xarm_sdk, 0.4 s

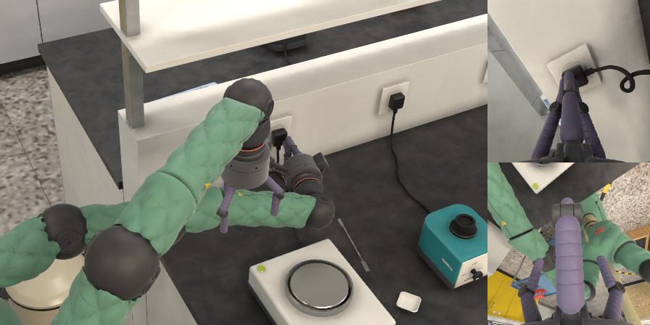R 495 11 337, 0 0 -100, 0 -100 0, 102. L 806 351 136, 27 96 -4, 0 -4 -100, 2. Camera -19 -892 1351, 37 66 -65, 89 -46 4
right.set_servo_cartesian([495.2, 10.8, 337.3, 179.9, 0.1, 0.0])
right.set_gripper_position(849)
left.set_servo_cartesian([806.1, 350.8, 135.8, -92.2, -0.6, -15.9])
left.set_gripper_position(16)

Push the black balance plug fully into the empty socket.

right.set_servo_cartesian([495.2, 10.9, 337.4, 180.0, 0.1, 0.0])
right.set_gripper_position(850)
left.set_servo_cartesian([804.4, 354.1, 135.6, -92.3, -0.6, -15.9])
left.set_gripper_position(0)
